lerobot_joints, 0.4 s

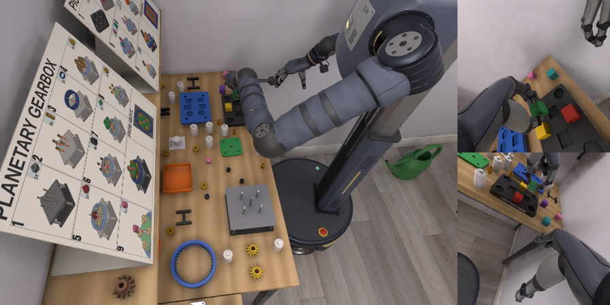R joints -57 19 -8 133 -13 -40 29, 200 -221 854, -1 0 -100, 100 1 -1, 96, tips 15 -12 123, 21 106 124, 4 106 125, -13 107 122, -28 104 102. L joints 50 16 -90 90 42 -37 3, 428 -116 883, 14 -8 -99, -21 97 -11, 21, tips 15 -29 124, 24 -66 125, 7 -66 125, -10 -40 59, -21 -39 54. Torso joints 841. Base. Camera 399 740 1710, 3 -56 -83, -99 -10 3
{"right_j1.pos": -56.7, "right_j2.pos": 19.4, "right_j3.pos": -7.5, "right_j4.pos": 132.8, "right_j5.pos": -13.0, "right_j6.pos": -40.1, "right_j7.pos": 28.6, "right_grip.pos": 100, "right_thumb_x.pos": 14.9, "right_thumb_y.pos": -12.0, "right_thumb_z.pos": 123.1, "right_index_x.pos": 21.1, "right_index_y.pos": 105.7, "right_index_z.pos": 124.2, "right_middle_x.pos": 4.0, "right_middle_y.pos": 106.2, "right_middle_z.pos": 125.3, "right_ring_x.pos": -12.5, "right_ring_y.pos": 106.7, "right_ring_z.pos": 121.6, "right_little_x.pos": -28.2, "right_little_y.pos": 104.4, "right_little_z.pos": 102.2, "left_j1.pos": 49.9, "left_j2.pos": 16.0, "left_j3.pos": -90.4, "left_j4.pos": 90.5, "left_j5.pos": 41.7, "left_j6.pos": -37.0, "left_j7.pos": 3.4, "left_grip.pos": 22, "left_thumb_x.pos": 15.3, "left_thumb_y.pos": -29.4, "left_thumb_z.pos": 124.1, "left_index_x.pos": 24.0, "left_index_y.pos": -66.1, "left_index_z.pos": 125.4, "left_middle_x.pos": 6.6, "left_middle_y.pos": -65.5, "left_middle_z.pos": 125.0, "left_ring_x.pos": -9.6, "left_ring_y.pos": -39.7, "left_ring_z.pos": 59.1, "left_little_x.pos": -21.0, "left_little_y.pos": -38.9, "left_little_z.pos": 53.6, "t1.pos": 841.2, "forward.pos": 0.0, "left.pos": 0.0, "turn_left.pos": 0.0}

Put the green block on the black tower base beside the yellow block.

{"right_j1.pos": -56.7, "right_j2.pos": 19.4, "right_j3.pos": -7.5, "right_j4.pos": 132.7, "right_j5.pos": -13.0, "right_j6.pos": -40.1, "right_j7.pos": 28.6, "right_grip.pos": 100, "right_thumb_x.pos": 14.9, "right_thumb_y.pos": -11.9, "right_thumb_z.pos": 123.1, "right_index_x.pos": 21.1, "right_index_y.pos": 105.6, "right_index_z.pos": 124.3, "right_middle_x.pos": 3.9, "right_middle_y.pos": 106.2, "right_middle_z.pos": 125.3, "right_ring_x.pos": -12.6, "right_ring_y.pos": 106.7, "right_ring_z.pos": 121.6, "right_little_x.pos": -28.2, "right_little_y.pos": 104.3, "right_little_z.pos": 102.2, "left_j1.pos": 47.9, "left_j2.pos": 25.0, "left_j3.pos": -92.5, "left_j4.pos": 92.9, "left_j5.pos": 47.3, "left_j6.pos": -27.5, "left_j7.pos": -0.9, "left_grip.pos": 7, "left_thumb_x.pos": 16.8, "left_thumb_y.pos": -46.6, "left_thumb_z.pos": 118.6, "left_index_x.pos": 23.0, "left_index_y.pos": -59.1, "left_index_z.pos": 123.4, "left_middle_x.pos": 6.1, "left_middle_y.pos": -56.7, "left_middle_z.pos": 121.4, "left_ring_x.pos": -9.6, "left_ring_y.pos": -40.8, "left_ring_z.pos": 57.6, "left_little_x.pos": -20.9, "left_little_y.pos": -39.9, "left_little_z.pos": 52.0, "t1.pos": 841.3, "forward.pos": 0.0, "left.pos": 0.0, "turn_left.pos": 0.0}
